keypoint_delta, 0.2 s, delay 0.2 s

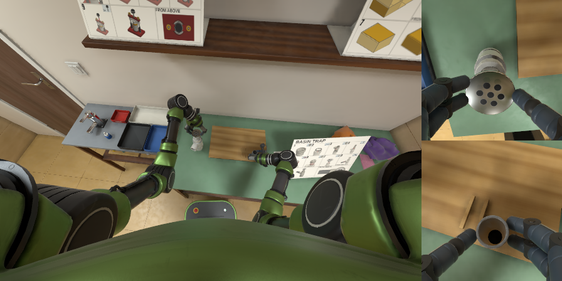R 275 870 352, -16 82 55, 96 0 27, 34, tips 0 -26 145, 12 25 147, -12 25 147. L -85 758 445, 1 100 -2, 95 -2 -30, 48, tips 0 32 145, 12 -33 146, -12 -34 146. Base. Camera 1764, 0 89 46, 100 0 0

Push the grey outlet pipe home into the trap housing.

R500500500521500506479500494t500501500i500495500m500495500 L500501500486499504514499495t500485496i500512498m500513498 B500500500
